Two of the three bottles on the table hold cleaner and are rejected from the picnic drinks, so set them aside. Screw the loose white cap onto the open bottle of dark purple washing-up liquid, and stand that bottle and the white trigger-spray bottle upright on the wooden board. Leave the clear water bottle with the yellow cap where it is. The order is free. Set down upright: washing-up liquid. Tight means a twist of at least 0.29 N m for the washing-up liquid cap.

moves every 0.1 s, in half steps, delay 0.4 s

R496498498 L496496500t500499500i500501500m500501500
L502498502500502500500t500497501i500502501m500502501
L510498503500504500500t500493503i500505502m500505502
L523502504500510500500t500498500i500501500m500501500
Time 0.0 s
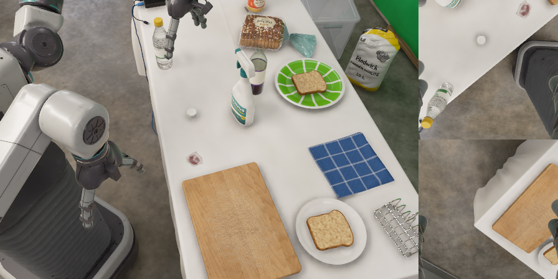C555 R446668338495600499555503583126t500425646i512574647m488574647e382640272 L480664453504600498446501416126t500575645i512426647m488426647e400610503

L533504504500514500500t500490503i500508502m500508502
L545508507500518500500t500501498i500500499m500500499
L558510512500520498500t500498499i500503499m500503499
L564512513500522498500
L564512511500524498500t500498499i500503499m500503499
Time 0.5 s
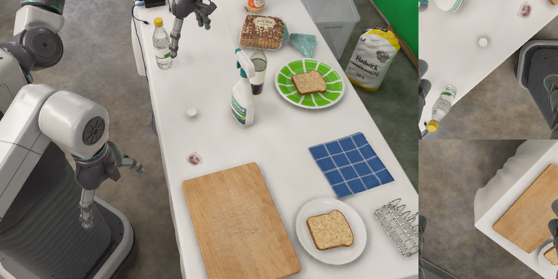C555 R446668338495600499556503583126t500425646i512574647m488574647e382640272 L484664453503600498442500419124t500570647i512429648m488429648e403611503

L564512511502524498500t500492499i500507499m500507499
L562512511502524498500t500495501i500503501m500503501
L562512511500524498500t500486502i500511502m500511502
L559514510500522500500t500500499i500503500m500503500
L555520510500520498500t500496499i500508499m500508499
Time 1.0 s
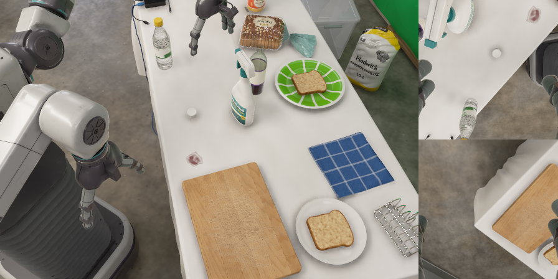C555 R446668338495600499555503583126t500425646i512574647m488574647e382640272 L499668456503600497428500431116t500567646i512434647m488434647e415615502

L547530509500518498500t500496498i500507498m500507498
L539534508500514498500t500492499i500510499m500510499
R496496500 L529534505502510498500t500492500i500504500m500504500
L520530502500508498500t500493500i500505500m500505500
L512522501t500495501i500508500m500508500
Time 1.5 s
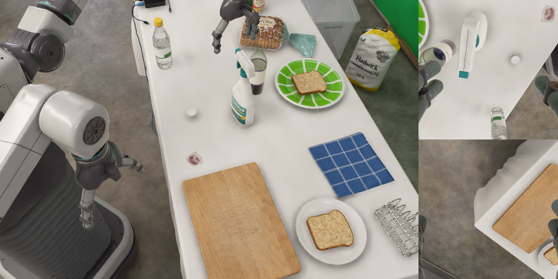C555 R446668338495600499555503583126t500425646i512574647m488574647e382640272 L516673459502600497416500446097t500558646i512444647m488444647e428621498

L506512501500502498500t500503500i500503500m500503500
L500502500t500499500
Lt500495500i500504500m500504500
Lt500482498i500513499m500513499
Lt500498500i500501500m500501500
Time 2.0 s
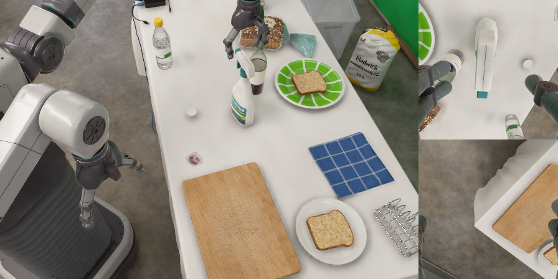C555 R446668338495600499555503583126t500425646i512574647m488574647e382640272 L523681460502600496412500453076t500548646i512454646m488454646e434624495

Lt500504500i500495500m500495500
hold
L492494501i500495500m500495500
L492492499
hold
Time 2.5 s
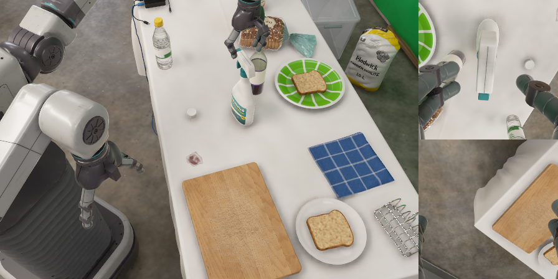C555 R446668338495600499556503583126t500425646i512574647m488574647e382640272 L523682460503600497412501453062t500540645i512461646m488461646e434625495

hold
hold
L496500500t500499500i500501500m500501500
L496504500t500498500i500503500m500503500
L496512500500502500500t500496500
L498518500t500488499i500509500m500509500
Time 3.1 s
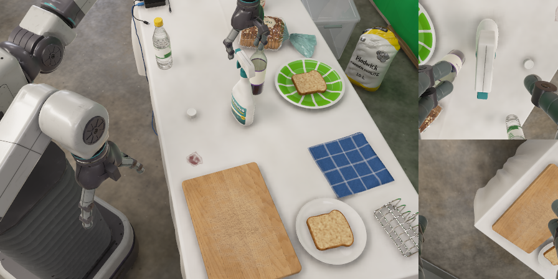C555 R446668338495600499555503583126t500425646i512574647m488574647e382640272 L522681460503600497412501453076t500547646i512454646m488454646e434624496

L498524500t500497500i500504500m500504500
L498526500t500496500i500505500m500505500
L498528498500502500500t500497500
L498528498t500488498i500508499m500508499
L496524500t500498500i500502500m500502500
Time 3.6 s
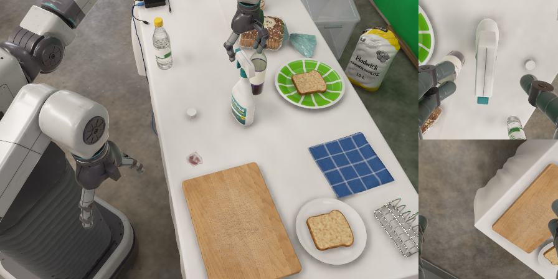C555 R446668338495600499555503583126t500425646i512574647m488574647e382640272 L523685460503600497411501454064t500540645i512459647m488459647e434626496

L496520500t500497500i500505500m500505500
L496514500t500495500i500504500m500504500
L496510500t500486498i500510499m500510499e509498493
L496504500t500499500i500501500m500501500
Lt500504501i500500501m500500501
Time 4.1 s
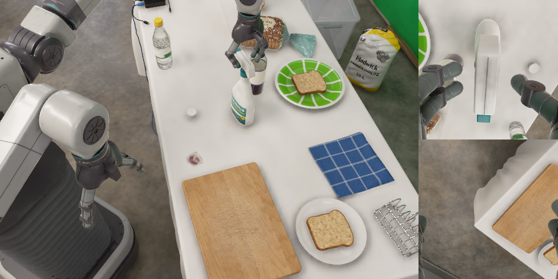C555 R446668338495600499555503583126t500425646i512574647m488574647e382640272 L523692460502600497411501455052t500534645i512465646m488465646e436628496

Li500497501m500497501
Lt500498500i500502500m500502500
hold
Lt500484496i500511497m500511497
Lt500498500i500503500m500503500
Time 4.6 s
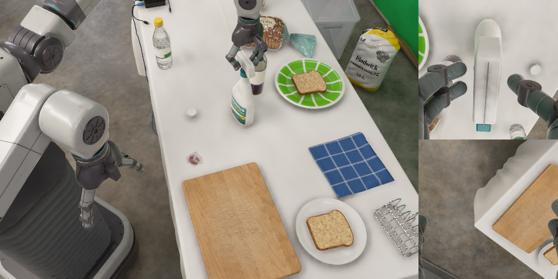C555 R446668338495600499555503583126t500425646i512574647m488574647e382639272 L523695460503600497411501455044t500531645i512469647m488469647e436629496

Lt500490498i500508499m500508499
Lt500506502i500498502m500498502
Lt500500501i500500501m500500501
hold
Lt500493499i500505499m500505499
